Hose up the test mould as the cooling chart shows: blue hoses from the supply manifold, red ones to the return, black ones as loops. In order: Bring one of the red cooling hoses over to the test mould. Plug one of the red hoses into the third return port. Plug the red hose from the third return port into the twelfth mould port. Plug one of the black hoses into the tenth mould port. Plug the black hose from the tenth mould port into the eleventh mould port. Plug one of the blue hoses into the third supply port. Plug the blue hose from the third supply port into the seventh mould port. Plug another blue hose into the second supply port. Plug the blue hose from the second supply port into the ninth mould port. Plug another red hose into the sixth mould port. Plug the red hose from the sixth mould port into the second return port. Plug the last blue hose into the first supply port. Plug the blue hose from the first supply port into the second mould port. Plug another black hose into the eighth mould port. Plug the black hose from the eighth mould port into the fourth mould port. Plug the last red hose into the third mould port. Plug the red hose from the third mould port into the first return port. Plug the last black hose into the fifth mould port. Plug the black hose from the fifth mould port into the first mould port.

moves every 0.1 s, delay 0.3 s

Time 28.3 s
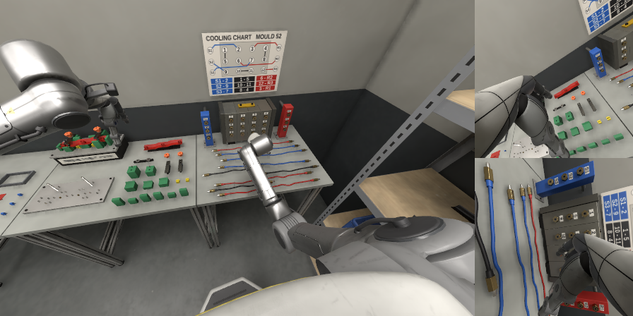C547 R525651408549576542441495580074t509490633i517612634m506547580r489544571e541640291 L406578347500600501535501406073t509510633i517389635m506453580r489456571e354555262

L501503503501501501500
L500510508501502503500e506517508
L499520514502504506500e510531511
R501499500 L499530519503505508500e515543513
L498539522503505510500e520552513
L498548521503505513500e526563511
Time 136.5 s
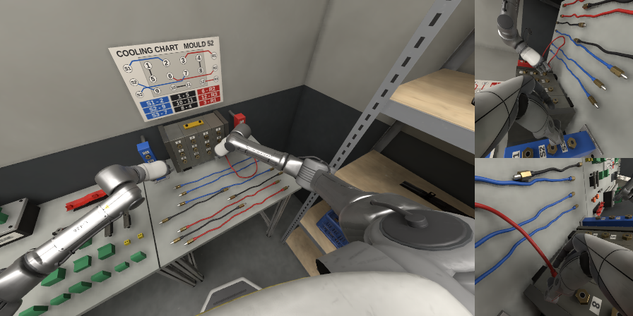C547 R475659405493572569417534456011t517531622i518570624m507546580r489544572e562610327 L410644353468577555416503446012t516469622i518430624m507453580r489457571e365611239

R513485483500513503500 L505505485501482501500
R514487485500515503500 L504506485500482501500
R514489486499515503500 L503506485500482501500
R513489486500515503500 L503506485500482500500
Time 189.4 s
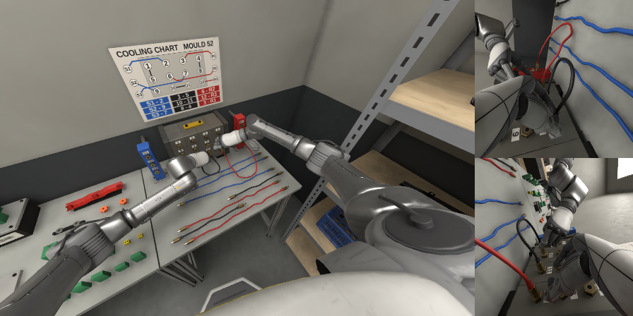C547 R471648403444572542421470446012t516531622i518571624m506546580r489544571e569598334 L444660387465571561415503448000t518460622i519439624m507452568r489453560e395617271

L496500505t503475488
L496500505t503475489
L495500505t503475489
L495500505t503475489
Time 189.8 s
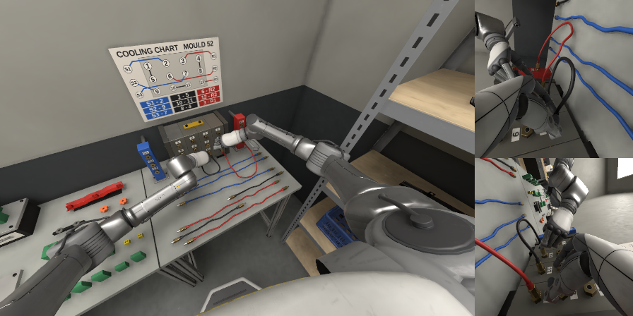C547 R470648403444572542421470446012t516531622i518571624m506546580r489544571e569598334 L444660388465571561415503448000t518460622i520440624m507452568r489453560e395617272

Lt503475489i504522486
L495500506t503475489
L495501506t503476489
L495501505t503476489
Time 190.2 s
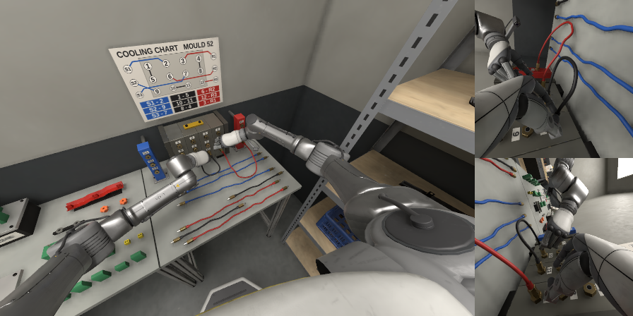C547 R470648404444572542421470446012t516531622i518571624m506546580r489544571e569598334 L444660388465571561415503448000t518460622i520440623m507452568r489453560e395616273

L495500505t503476489
Lt503476489
Lt503476489
Lt503476489
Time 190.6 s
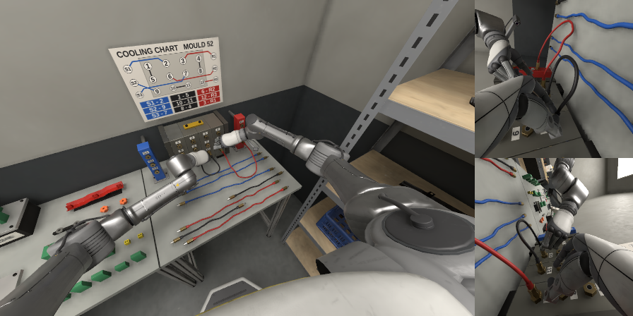C547 R470648404444572542421470446012t516531622i518571624m506546580r489544571e569598334 L443660389465571561415503448000t518460622i519440623m507452568r489453560e396616273

Lt503476489
Lt503476489
Lt503476489
Lt503476489
L495501504t503476489
L496501503t503476489
L496501502t503476489
L497500501t503476489
L498501500t503476489
L499501498t503476489
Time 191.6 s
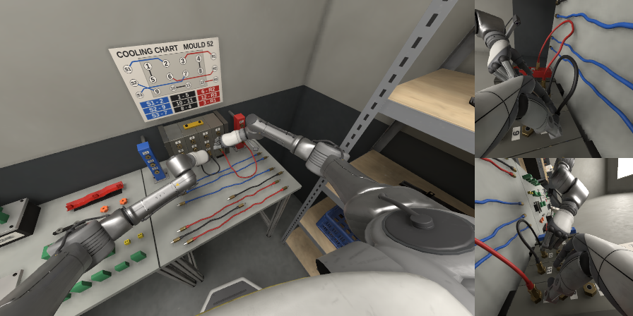C547 R470648404444572542421470446012t516531622i518571624m506546580r489544571e569598334 L443660389465571561415503448000t518460622i519440623m507452568r489453560e395616273

L500501497t503476489
Lt503475488
L501500497t503475488
Lt503475488
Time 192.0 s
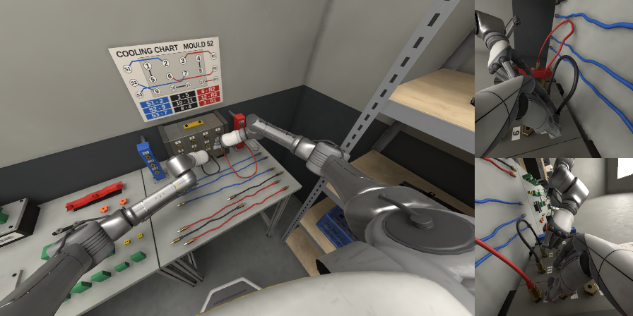C547 R471648403444572542421470446012t516531622i518571624m506546580r489544571e569598334 L444660388465571561415503448000t518460623i519440624m507452568r489453560e396616272

Lt503475487i505523485
Lt503475487
Lt503475487
Lt503474487
Lt503474487
Lt503474487
L501501497t503474487
L500501498t502479489i504519488m500500501r500501501
Lt500493495i501505495m500501505r500502505
Lt499507498i499492499m500501510r500504508
Lt498511499i498488500m500501506r500503508
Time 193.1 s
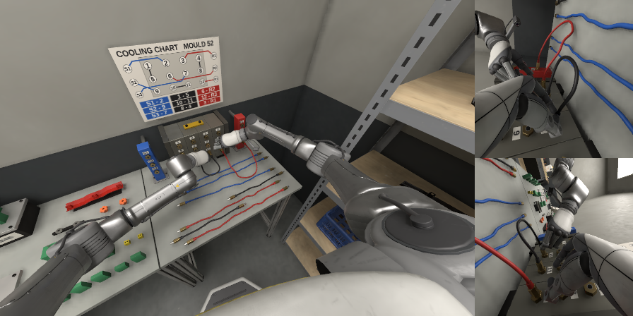C547 R471648403444572542421470446012t516531622i518571624m506546580r489544571e570598333 L444660388465571561415503448000t518459623i519440624m507452568r489453560e396616272

Lt498512500i498487501r500501506
Lt499507501i499494501m500500502
Lt500502500i500499500m500500504
Li500501500
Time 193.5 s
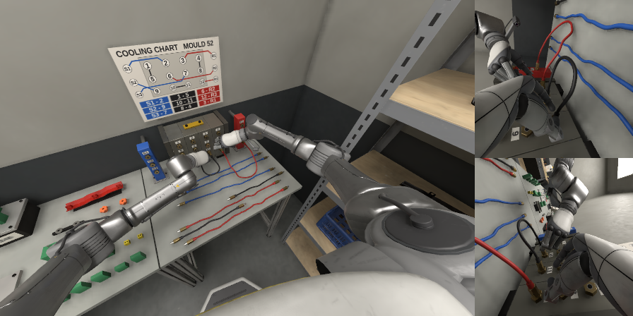C547 R471648403444572541421470446012t516531622i518571624m506546580r489544571e570598333 L444660388465571561415503448008t517467622i518431623m507453576r489457569e396616272

Lt500499500
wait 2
L500494497500499500500
L500487493
L498482489500497500500
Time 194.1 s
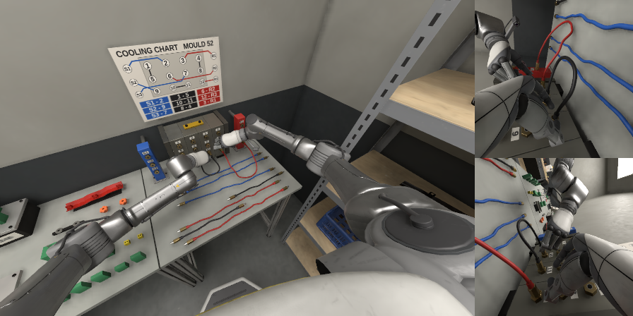C547 R471648403444572541421470446012t516531622i518571624m506546580r489544571e570598333 L444660388465571561415503448013t516470622i518428624m507453580r489457571e396617272

L497481485500495500500
L495486482499491499500
L493492479499488499500
L492498478499485499500
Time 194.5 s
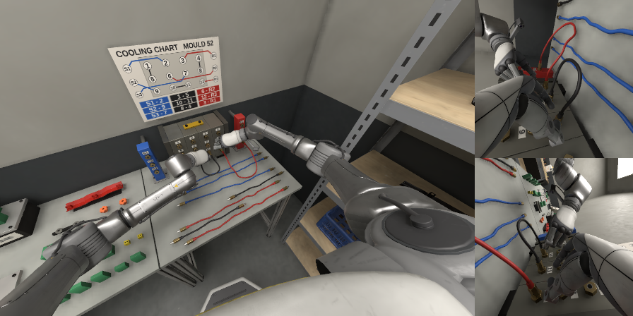C547 R471648403444572541421470446012t516531622i518571624m506546580r489544571e570598333 L444656385464571560416503446013t516470622i518428624m507453580r489457571e394616270

L491500477499484499500
L490501477499483499500
L491501476499483499500
L491502477499483499500
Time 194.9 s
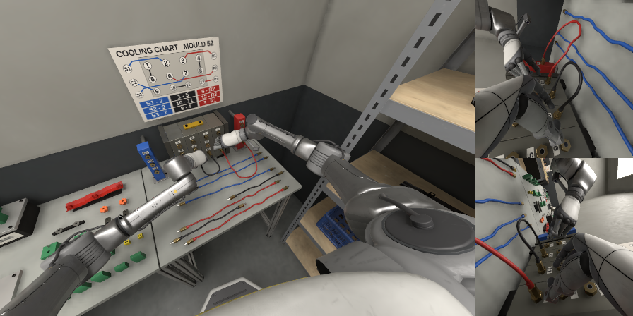C547 R471648403444572541421470446012t516531622i518571624m506546580r489544571e570598333 L441653377457573553425504434013t516470622i518428624m507453580r489457571e394621265

L490503477499483499500
L490503477499483499500
L490503477498483500500
L492504478499483500500
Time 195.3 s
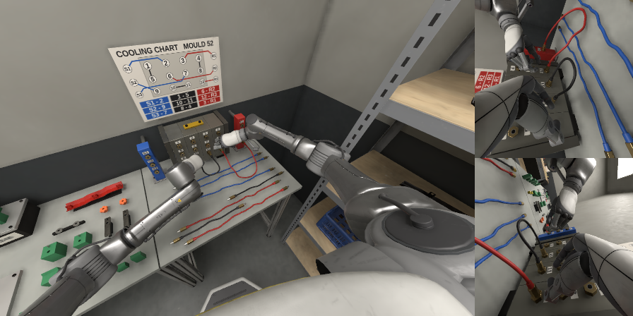C547 R471648403444572541421470446012t516531622i518571624m506546580r489544571e570598333 L437653368447574541442504418013t516470622i518428624m507453580r489457571e399628259

L494505479499483500500
L495507480499484500500
L497508482500484500500e516507497
L498511483500483500500
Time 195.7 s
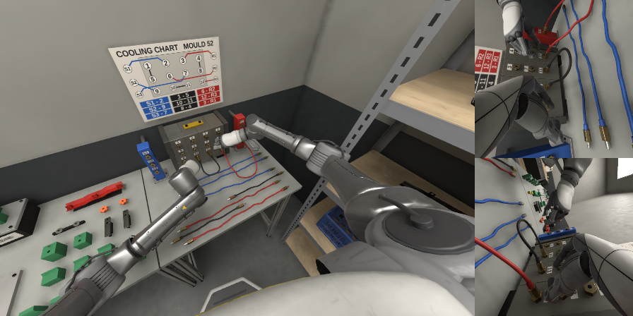C547 R471648403444572541421470446012t516531622i518571624m506546580r489544571e570598333 L433655359441576527463504407013t516470622i518428624m507453580r489457571e404633254

L499512484500483500500
L499513485500483501500
L499513484501484501500
L499513484501484501500
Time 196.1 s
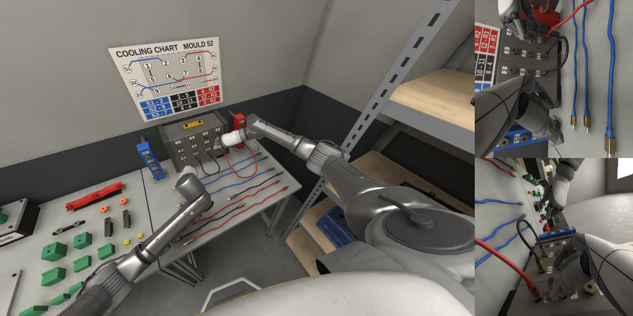C547 R471648403444572541421470446012t516531622i518571624m506546580r489544571e569598333 L432659351437577512485504401013t516470622i518428624m507453580r489457571e410637251

L498513484501484500500
L498513485500484500500
L498514485500484500500
L498514487500486501500
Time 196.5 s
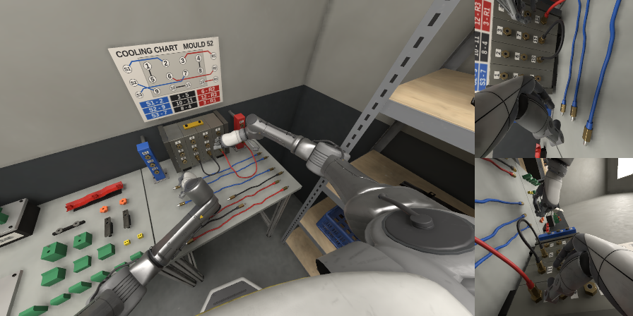C547 R470648403444572541421470446012t516531622i518571624m506546580r489544571e569598333 L431664345436576498509505400013t516470622i518428624m507453580r489457571e418640249

L498514489501489501500
L498512491500493500500
L499509494500496500500
L499505496500498500500
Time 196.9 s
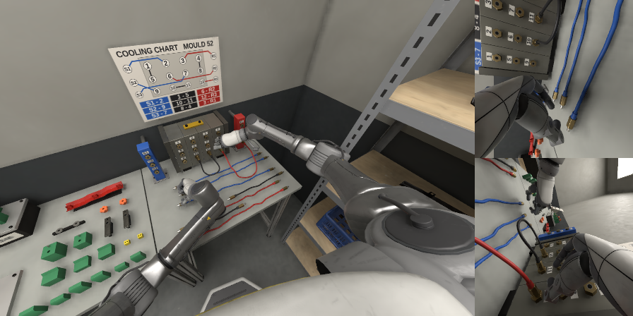C547 R471648403444572541421470446012t516531622i518571624m506546580r489544571e569598333 L431670339438576484530505405013t516470622i518428624m507453580r489457571e425642248

L499502498500499500500
hold
hold
L500502497
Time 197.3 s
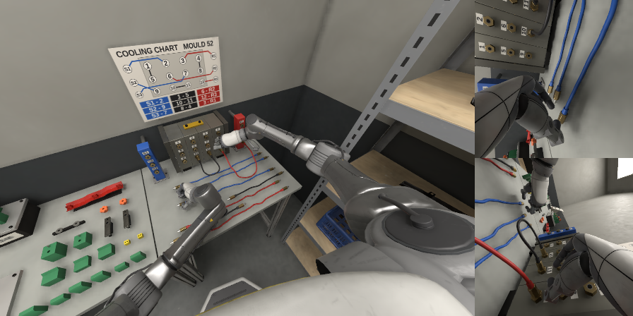C547 R470648403444572542421470446012t516531622i518571624m506546580r489544571e569598333 L431674336439576480537505407013t516470622i518428624m507453580r489457571e428642247

L500506495
L500509495501500500500e497501498
L501508495
L502504494
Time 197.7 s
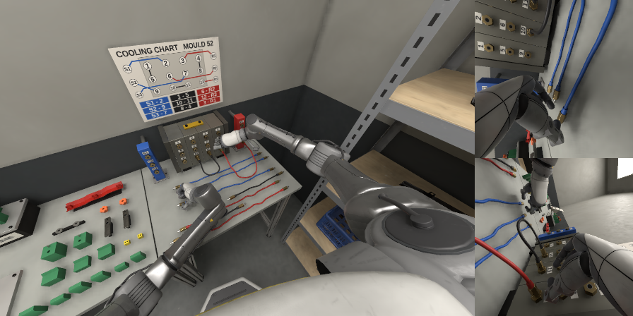C547 R470648403444572541421470446012t516531622i518571624m506546580r489544571e569598333 L431675336439576479537505407013t516470622i518428624m507453580r489457571e428642247

L504501491
L506499488
L508499486
L508500484
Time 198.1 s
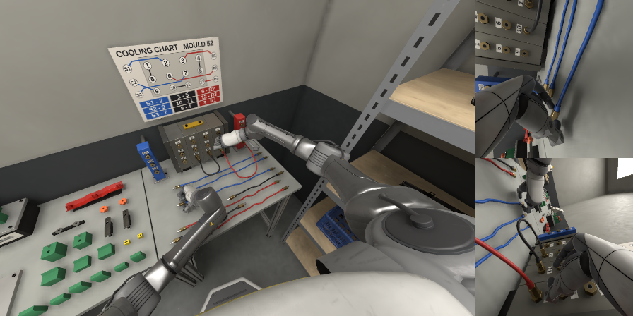C547 R470648403444572541421470446012t516531622i518571624m506546580r489544571e569598333 L431678334439576480538506407013t516470622i518428624m507453580r489457571e427643245

L508500484
L508500484
L508500484
L508499484
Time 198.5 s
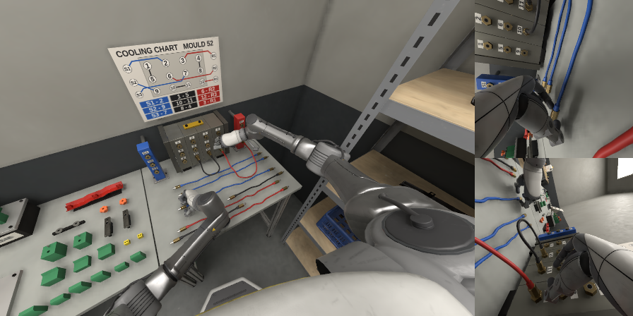C547 R470648403444572541421470446012t516531622i518571624m506546580r489544571e569598333 L434678329439577480537506407013t516470622i518428624m507453580r489457571e429645241

L508499484
L507499486
L506499488
L505499490
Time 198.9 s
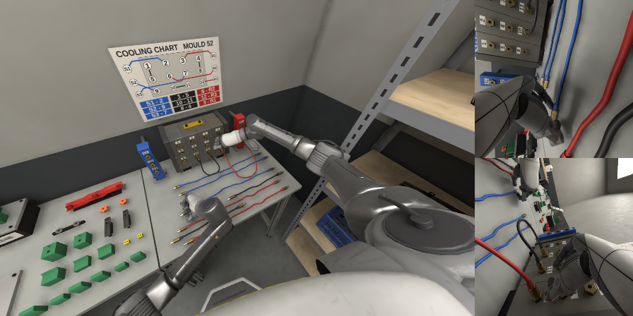C547 R470648403444572541421470446012t516531622i518571624m506546580r489544571e569598333 L438678323439577480537506407013t516470622i518428624m507453580r489457571e430646237

L503499493e499500499
L501499496
hold
hold
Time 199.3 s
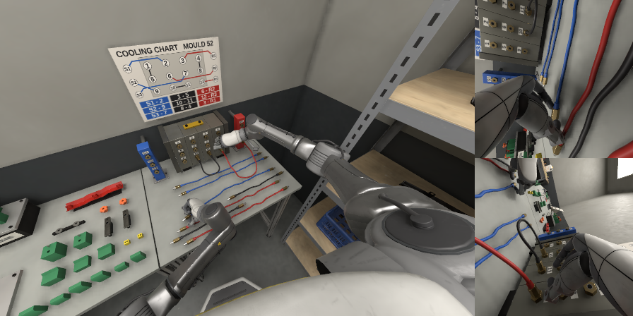C547 R470648403444572541421470446012t516531622i518571624m506546580r489544571e569598334 L441678319439577480537506407013t516470622i518428624m507453580r489457571e431647233

L499494502t500499500i500501500
L498488507t500496499i501505498m500500499r500500499
L497484515500499499500t500499500i500501500m499500500r500500501
L495485521499498499500t500496499i500504499m500500499r500500499
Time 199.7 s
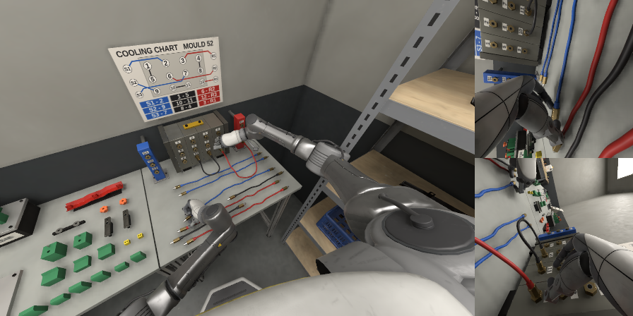C547 R470648403444572541421470446012t516531622i518571624m506546580r489544571e569598334 L441678318439576480537506407013t516470622i518428624m507453580r489457571e431647233

L493489527499497500500t500501501i500499501m500500501r500500501
L491493531500496500500
L491496533501496500500
L491497534501496500500e503485534
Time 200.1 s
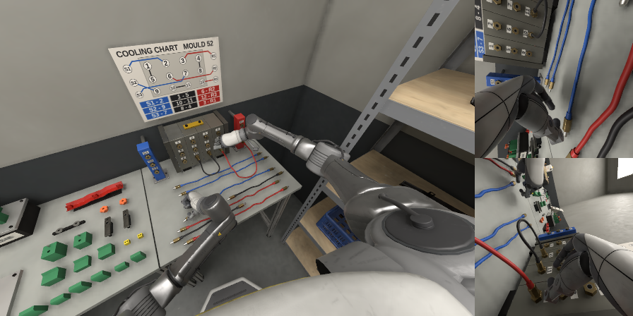C547 R470648403444572542421470446012t516531622i518571624m506546580r489544571e569598334 L440672325440577478539505408008t517467621i518431623m507453579r489457571e432646239

L490499533501496500500e499483535
L490502531501496500500e494482535
L491506526501496499500
L492507521501497499500e496485525
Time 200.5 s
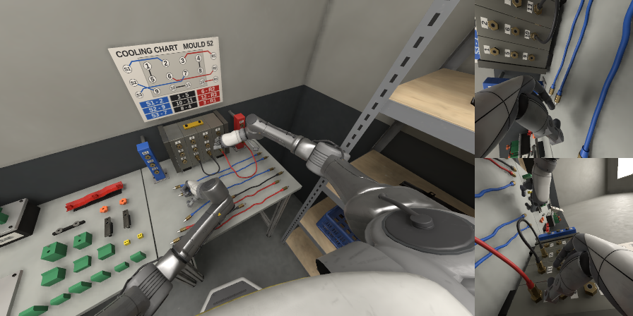C547 R470648403444572542421470446012t516531622i518571624m506546580r489544571e569598333 L436671339441576474545505411010t517468622i518430624m507453580r489457571e434641252

L494507515501498499500
L495506510501498500500e496490515
L498504505
hold
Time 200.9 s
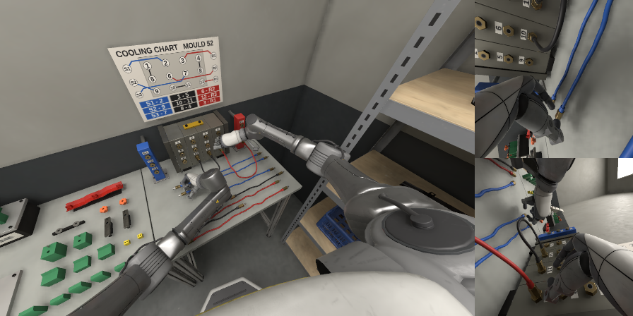C547 R470648403444572542421470446012t516531622i518571624m506546580r489544571e569598333 L433674349442576471550505414010t517468622i518430624m507453580r489457572e433634263

hold
hold
L499499498
L499501498
L499503498
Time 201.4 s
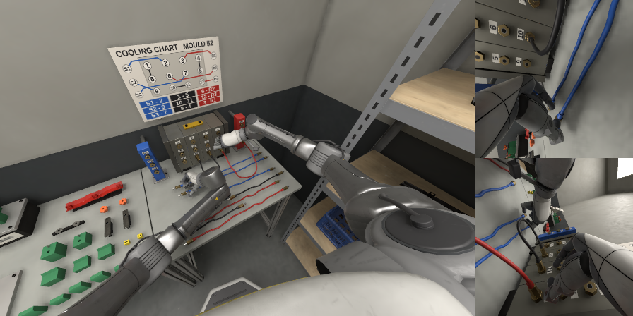C547 R470648403444572542421470446012t516531622i518571624m506546580r489544571e569598333 L432675352443577470551505414010t517468622i518430624m507453580r489457572e432632267

L499504498
L499503498
L499503498
L499503498
